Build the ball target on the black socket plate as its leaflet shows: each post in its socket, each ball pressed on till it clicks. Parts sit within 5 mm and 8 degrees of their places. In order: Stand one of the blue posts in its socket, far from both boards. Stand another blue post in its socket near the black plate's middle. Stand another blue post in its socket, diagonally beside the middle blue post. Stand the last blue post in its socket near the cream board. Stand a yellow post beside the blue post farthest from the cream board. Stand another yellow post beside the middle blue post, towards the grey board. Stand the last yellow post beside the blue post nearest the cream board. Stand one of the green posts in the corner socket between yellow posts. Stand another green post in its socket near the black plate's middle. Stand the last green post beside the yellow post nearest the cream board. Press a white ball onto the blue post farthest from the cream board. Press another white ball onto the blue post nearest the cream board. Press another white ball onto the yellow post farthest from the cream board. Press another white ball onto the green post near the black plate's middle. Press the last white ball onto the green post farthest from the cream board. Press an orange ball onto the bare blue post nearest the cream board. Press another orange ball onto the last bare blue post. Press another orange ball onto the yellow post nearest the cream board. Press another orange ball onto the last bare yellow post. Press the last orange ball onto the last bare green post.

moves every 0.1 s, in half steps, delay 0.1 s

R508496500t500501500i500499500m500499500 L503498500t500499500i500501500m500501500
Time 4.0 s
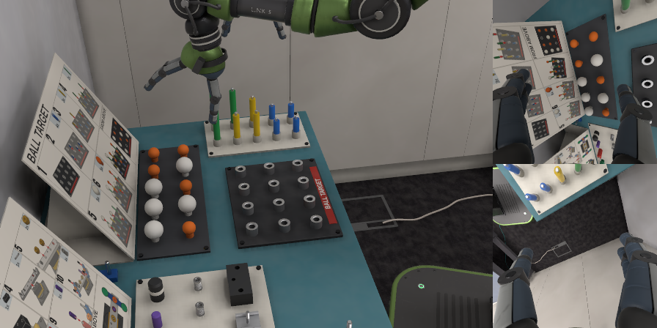C536 R499660616500600500403500525126t500425646i512574647m488574647e563573608 L461659531454588512585548478126t500575645i512426647m488426647e556600506

R506498500503504503500t500509500i500491500m500491500 L500496492501494501500t500491500i500509500m500509500
R500502500508510506500t500512500i500488500m500488500 L496490476503484503500t500488500i500512500m500512500
R496510499517522512500t500511500i500489500m500489500 L491482450504466504500t500489500i500511500m500511500
R490512498525534517500t500510499i500490499m500490499 L486472425508450506500t500489500i500511500m500511500
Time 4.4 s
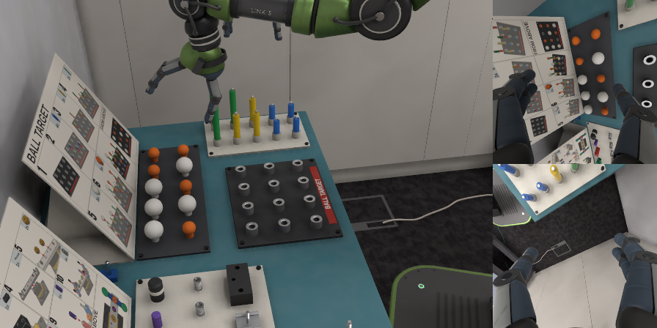C536 R498660616498600503404498529112t500435646i512563647m488563647e564575608 L460659528452587510586549483112t500565646i512436647m488436647e557600505

R490516496531550523500t500511500i500489500m500489500 L485464395510430507500t500489500i500511500m500511500
R493514493533562529500t500511500i500489500m500489500 L488458372514416509500t500489500i500511500m500511500
R504508487532570530500t500512500i500488500m500488500 L500456359517408506500t500489500i500511500m500511500
R517502481528574532500t500511500i500489500m500489500 L511456356518406505500t500489500i500511500m500511500
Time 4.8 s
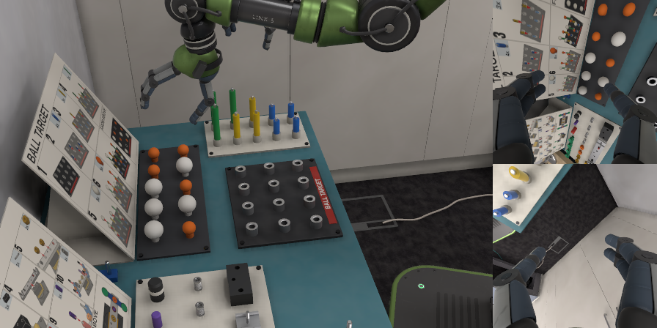C536 R495663616489596524420477555086t500448646i512551647m488551647e572588604 L457652509448585494582552524087t500553646i512449647m488449647e558602499

R532494475521578530500t500511500i500489500m500489500 L524454360520406503500t500489500i500511500m500511500
R546490470515580530500t500511500i500488500m500488500 L535456366521406502500t500489500i500511500m500511500
R560484464506580530500t500512500i500488500m500488500 L546458375523406498500t500493500i500506500m500506500
R573480458499580528500t500512500i500488500m500488500 L556460382524408496500t500491498i500507499m500507499
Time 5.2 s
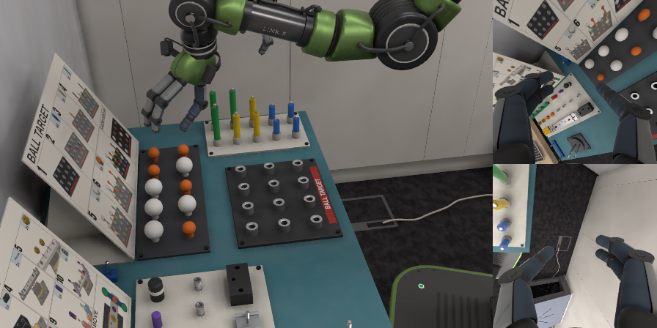C536 R501662611488590542459457580059t500461646i512537647m488537647e585603599 L461645483456586476552547571061t500539646i512461647m488461647e562606489

R583474451494580525500t500512500i500488500m500488500 L566460392526410495500t500497500i500504500m500504500
R593470444487580524500t500502499i500498499m500498499 L573458400528414495500t500491498i500507499m500507499
R600466437481580521500t500511497i500492498m500492498 L580460412530416494500t500480495i500516497m500516497
R609462431474578519500t500505500i500495500m500495500 L582458421531416492500t500494499i500505499m500505499
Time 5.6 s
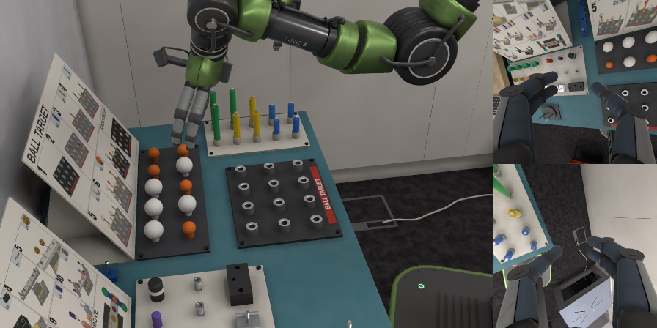C536 R515658602494590543510458590039t500472645i512527646m488527646e603614596 L473638464474592471506531595046t500531645i512468646m488468646e567609480

R613454424467576518500t500509498i500493499m500493499 L586458434534418489500t500506502i500497501m500497501
R619446422462574515500t500518494i500485496m500485496 L589456442536422488500
R616442422459568512500t500503500i500497500m500497500 L587458455536428488500
R608440427459558509500t500509497i500492498m500492498 L578460466531436489500
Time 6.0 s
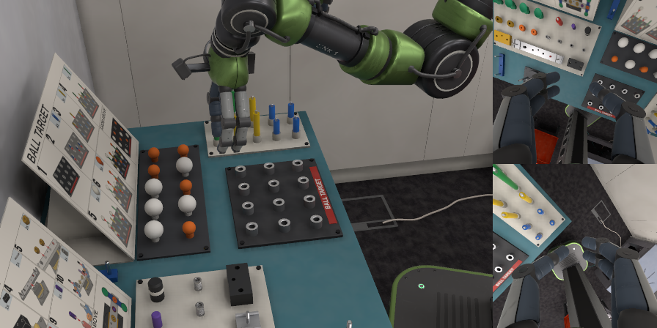C536 R535649588500597524554479581012t500487642i512516644m488516644e623622595 L489631452492598483460512591045t500532645i512469646m488469646e572611474

R589446440462546506500t500490504i500507503m500507503 L564464477527448491500
R567456455470534504500t500491503i500506502m500506502 L548474487521462493500
R543472473479520501500 L530484494513476496500
R520486486
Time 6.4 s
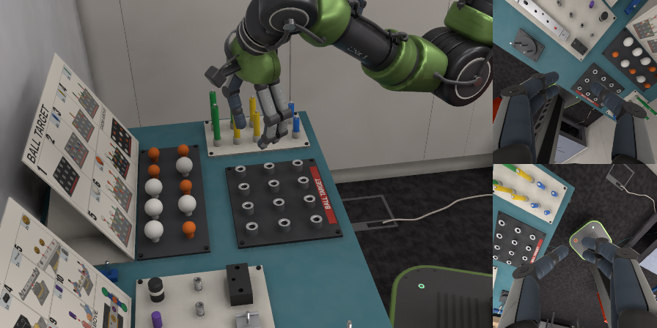C536 R550640577499600503575498566023t500480645i512520646m488520646e639624596 L500625448499600499434501575048t500533646i512468647m488468647e577613469

L504496501
hold
L504496501500500500500
L504496501
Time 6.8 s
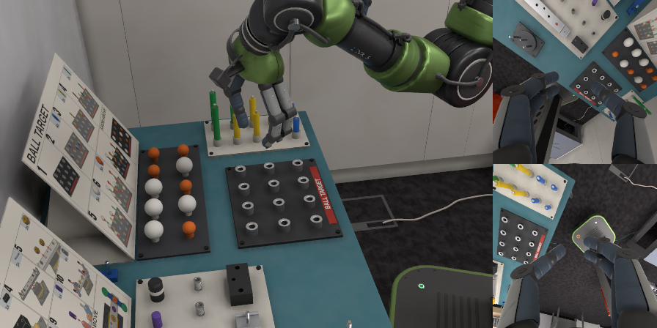C536 R551639575500600500577500564027t500477645i512521647m488521647e641624596 L500625448500600500432500573048t500533646i512468647m488468647e578613469

hold
hold
R506498503 L506496503
R507498504 L506496503
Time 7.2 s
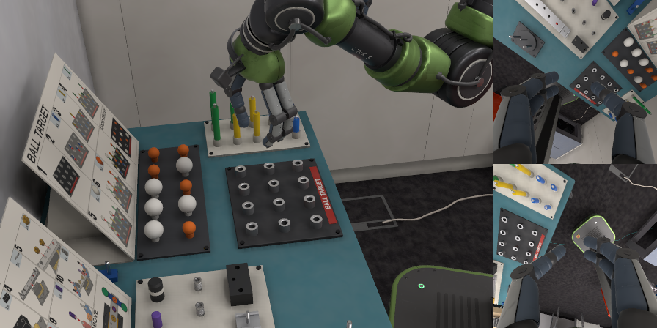C536 R552639575500600500577500564027t500477645i512521647m488521647e641624596 L500625448500600500432500573048t500533646i512468647m488468647e578613469

L506496503
hold
hold
hold
B505496508
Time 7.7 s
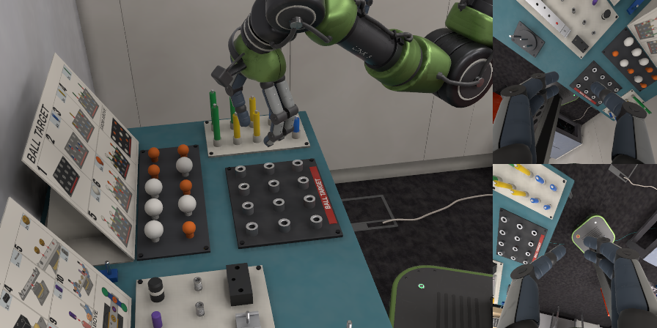C536 R552639576500600500577500564027t500477645i512521647m488521647e642624596 L501624448500600500432500573048t500533646i512468647m488468647e578613469

B515487522
B527478539
B536471552
B543466561
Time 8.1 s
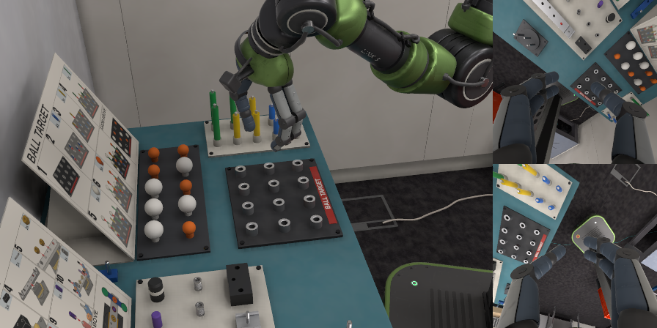C536 R547638574499600500572500569027t500477645i512521647m488521647e633624602 L504624444500600500428499569048t500533646i512468647m488468647e578613471

B546463566
B546464567
B543467562
B536473552
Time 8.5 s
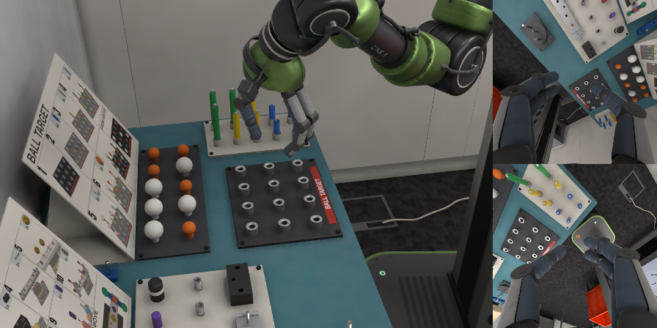C536 R524639575500600499558500581027t500477645i512521647m488521647e606624616 L507624439500600499416500554048t500533646i512468647m488468647e577613477

B526480538
B514488522
hold
hold
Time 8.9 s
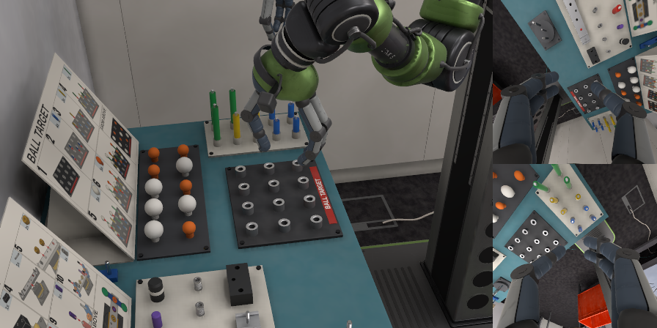C536 R511639571500600500548500588027t500477645i512521647m488521647e588624622 L510624433500600500410500544048t500533646i512468647m488468647e576613481

R507498499
hold
hold
hold
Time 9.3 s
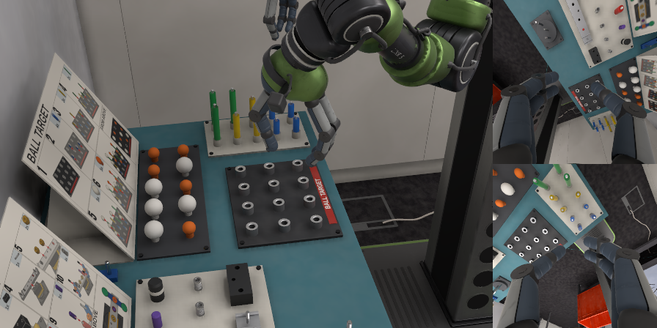C536 R514639570500600500548500588027t500477645i512521647m488521647e588624622 L513624432500600500410500543048t500533646i512468647m488468647e576613481

R499500504500502500500
hold
hold
hold
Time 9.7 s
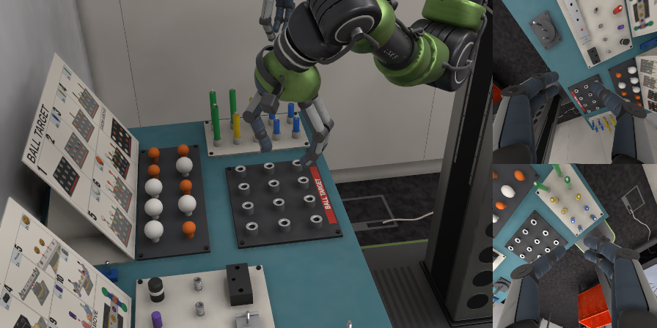C536 R512639570500600500549500587027t500477645i512521647m488521647e588624622 L511624433500600500410500544048t500533646i512468647m488468647e576613481

hold
hold
R500502503 L500500503
R500510503e499512499 L500510503e500510500
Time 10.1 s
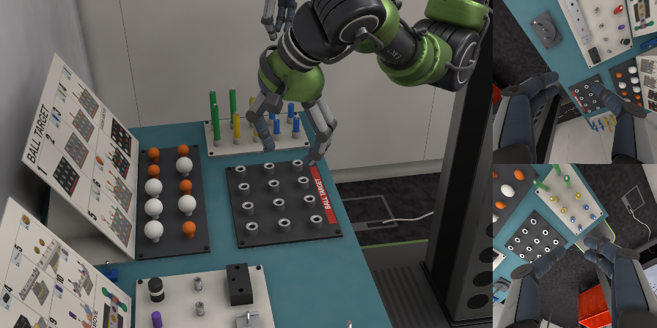C536 R513639570500600500549500587027t500477645i512521647m488521647e588624622 L512624433500600500410500544048t500533646i512468647m488468647e576613481

R503524503e499526499 L503524503e500526500
R503540503e499542499 L504540504e500542500
R503554503e501550501 L503552503e501550501
R503562503e504552501 L503560503e503554503
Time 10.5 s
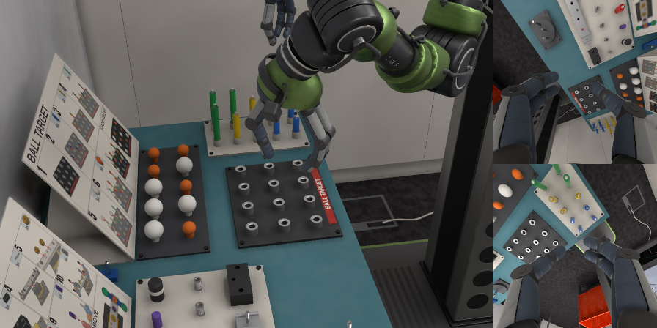C536 R512643570500600500549500587027t500477645i512521647m488521647e588628622 L511628433500600500410500544048t500533646i512468647m488468647e576617481

R503558503e501552501 L501556501e501552501
R501552501e500550500 L503550503e500550500
R501548501e499550499 L503546503e499548499
R501548501e499550499 L503546503e500550500
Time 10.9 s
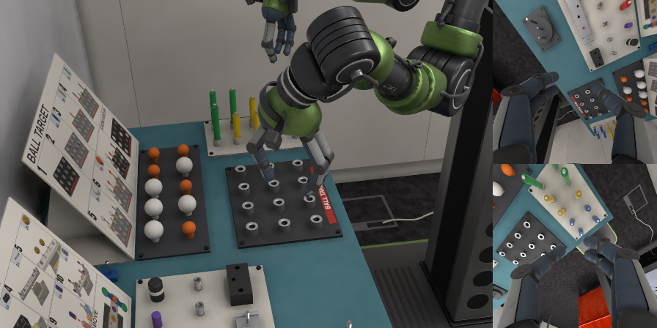C536 R513654570500600500549500587027t500477645i512521647m488521647e589637622 L511639433500600500410500544048t500533646i512468647m488468647e576627481

R503548503e499550499 L503548503e499550499
R503550503e499550499 L501548501e499550499
R503550503e499550499 L501548501e499550499
R501550501e499550499 L501548501e499550499
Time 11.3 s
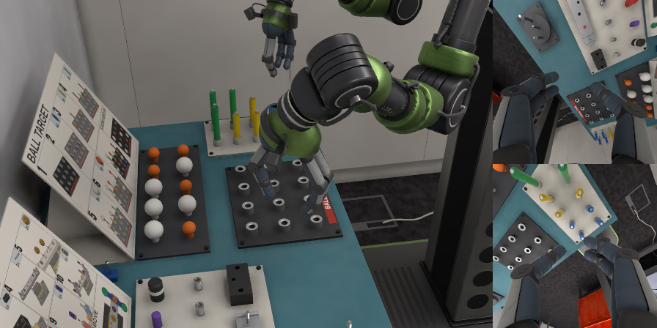C536 R513663570500600500549500587027t500477645i512521647m488521647e589646622 L511648433500600500410500544048t500533646i512468647m488468647e576636481

R501548501e499550499 L503546503e499550499
R501542501e496550499 L503542503e499548499
R503532503e493548496 L503532503e496544496
R503518503e493530496
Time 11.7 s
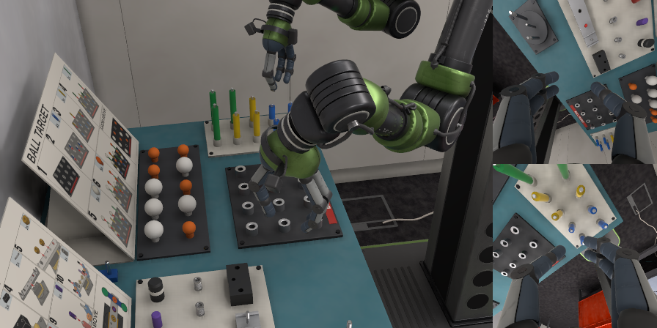C536 R513672570500600500549500587027t500477645i512521647m488521647e589655622 L511657433500600500410500544048t500533646i512468647m488468647e576645481

hold
hold
L501500504
hold
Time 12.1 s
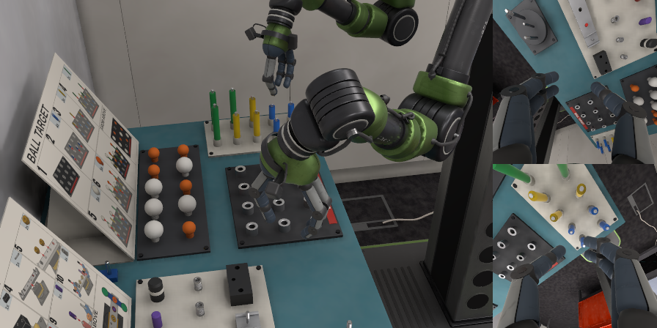C536 R513674570500600500549500587027t500477645i512521647m488521647e588659622 L511659433500600500410500544048t500533646i512468647m488468647e576648481

hold
R499506499500492500500
R496516496500486500500
R493540493500480500500
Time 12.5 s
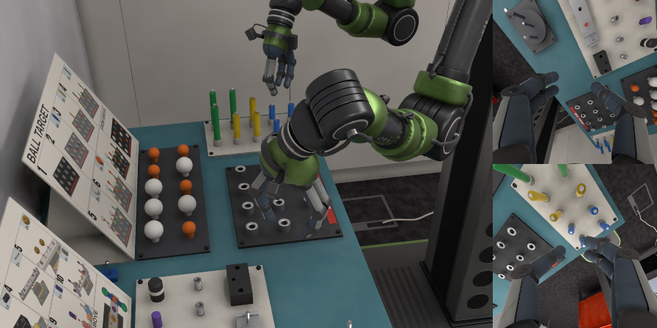C536 R513674570500600500548500588027t500477645i512521647m488521647e588659622 L511659433500600500410500544048t500533646i512468647m488468647e576648481

R492566491500480500500 L501498501
R494590494500486500500
R499598496499492501500
R501586499
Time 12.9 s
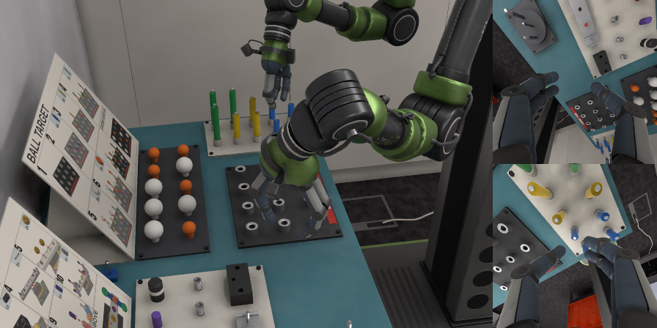C536 R511684568500600501537499593027t500477645i512521647m488521647e589659622 L511659433500600500410500544048t500533646i512468647m488468647e576648481

R501564501
R503536503
hold
hold
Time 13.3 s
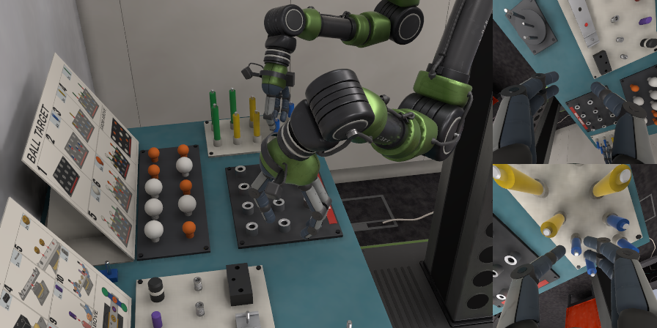C536 R511697568500600500536500593027t500477645i512521647m488521647e592659624 L511659433500600500410500544048t500533646i512468647m488468647e576648481

R501500501
hold
Rt500504500i500496500m500496500
R500500500t500509500i500492500m500492500
R501500499t500504499i500497499m500497499
R501502499t500502500i500497500m500497500
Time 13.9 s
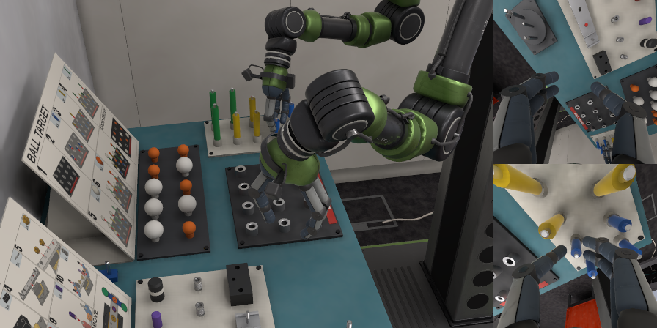C536 R511698568500600500536500593021t500481646i512518647m488518647e592659624 L511659433500600500410500544048t500533646i512468647m488468647e576648481

Rt500505500i500495500m500495500
R501502501t500504500i500496500m500496500
Rt500505500i500495500m500495500
Rt500503499i500498499m500497499
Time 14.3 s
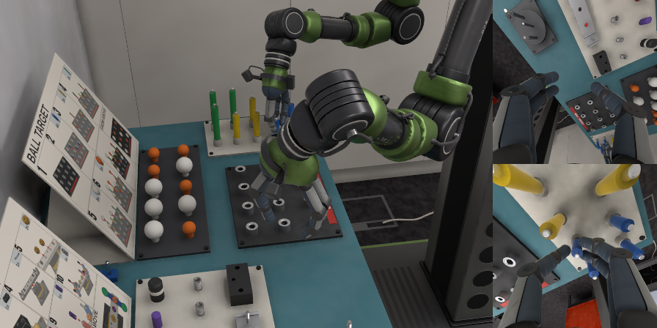C536 R511698568500600500536500593010t500486645i512513647m488513647e592659624 L511659433500600500410500544048t500533646i512468647m488468647e576648481

R501498501t500506497i500495498m500495498
R501492501t500509496i500493497m500493497
R501484501t500508497
R501470501
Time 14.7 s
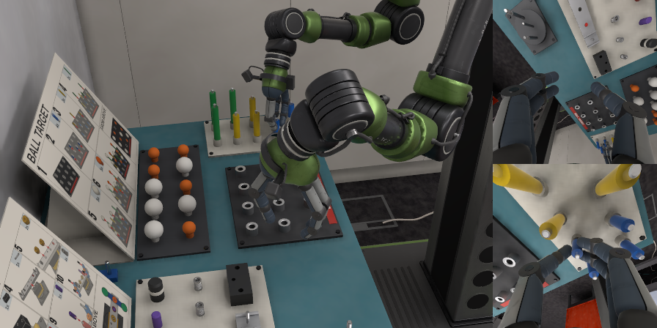C536 R511698567500600500536500593006t500489644i512511646m488512646e592659624 L511659433500600500410500544048t500533646i512468647m488468647e576648481

R503458497m500493497
R508446476
R514444448500498500500
R520460417500496500500
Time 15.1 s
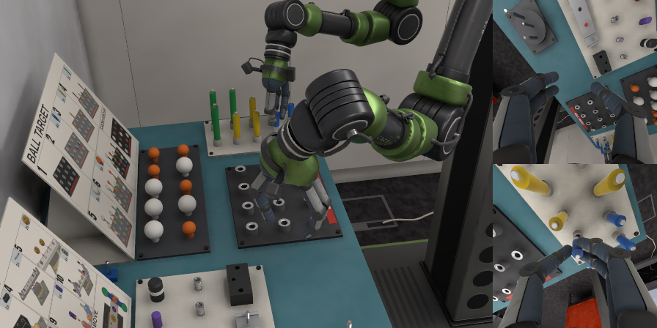C536 R511692566500600500536500593005t500489644i512511646m488512646e591659623 L511659433500600500410500544048t500533646i512468647m488468647e576648481

R525480396500494500500
R526494383499494499500
R529496380499494499500
R529496380499494499500
